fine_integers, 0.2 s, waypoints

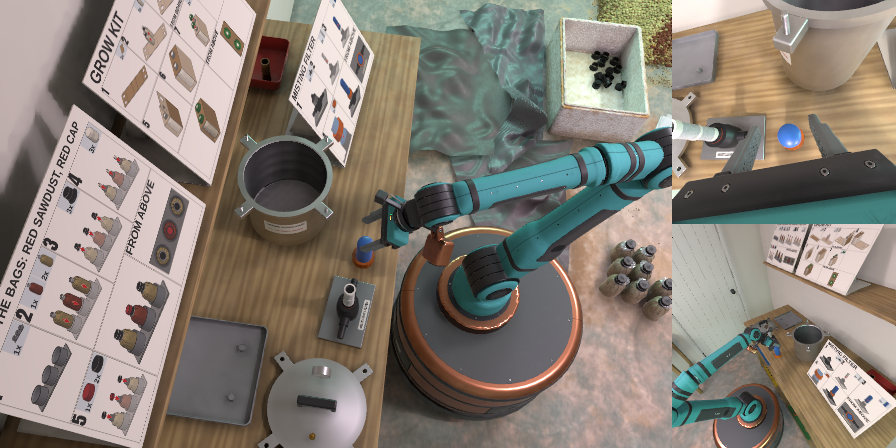R 376 236 150, 57 26 -77, 42 -91 0, 66. Base. Camera 136 876 1546, 20 -40 -89, -87 -49 2
37575,23642,14996,-27654,-6072,-9866,6605,0,0,0

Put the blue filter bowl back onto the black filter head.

37566,23651,13150,-27679,-6082,-9729,6605,26,-98,9
